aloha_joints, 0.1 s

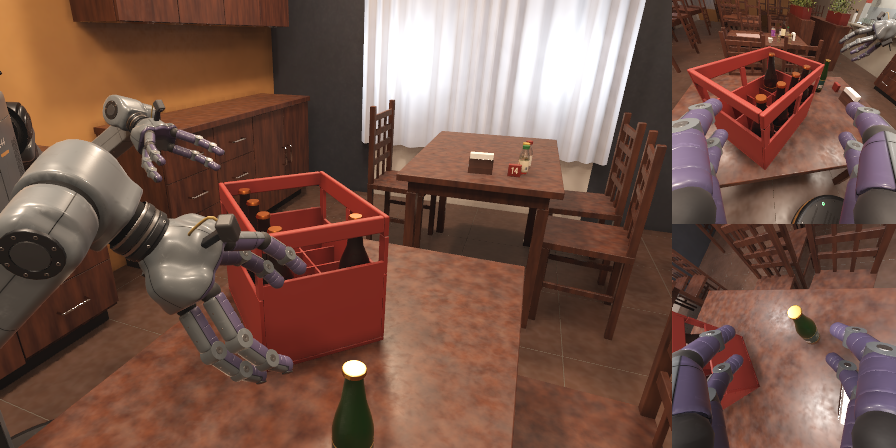R joints -15 43 61 114 -114 91 -73, 505 -593 1065, 71 -2 -70, -41 -83 -39, 120, tips 22 -71 177, 22 68 178, -22 68 178, -22 -68 178. L joints -4 49 10 142 -95 58 -104, 470 54 1103, 50 -78 -37, -82 -57 8, 151, tips 22 88 176, 22 -88 176, -22 -88 176, -22 88 176. Torso joints 580. Camera 392 -1065 1388, 35 85 -38, 92 -38 0
[-0.074, 0.851, 0.175, 2.470, -1.659, 1.015, -1.807, 1.00, 0.022, 0.088, 0.176, 0.022, -0.088, 0.176, -0.022, -0.088, 0.176, -0.022, 0.088, 0.176, -0.256, 0.754, 1.059, 1.989, -1.985, 1.596, -1.280, 0.79, 0.022, -0.071, 0.177, 0.022, 0.068, 0.178, -0.022, 0.068, 0.178, -0.022, -0.068, 0.178, 0.580]

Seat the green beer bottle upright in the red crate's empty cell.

[-0.072, 0.851, 0.174, 2.469, -1.659, 1.015, -1.807, 1.00, 0.022, 0.088, 0.176, 0.022, -0.088, 0.176, -0.022, -0.088, 0.176, -0.022, 0.088, 0.176, -0.203, 0.868, 0.958, 1.858, -1.977, 1.630, -1.153, 0.74, 0.022, -0.066, 0.176, 0.022, 0.063, 0.176, -0.022, 0.063, 0.176, -0.022, -0.063, 0.176, 0.580]
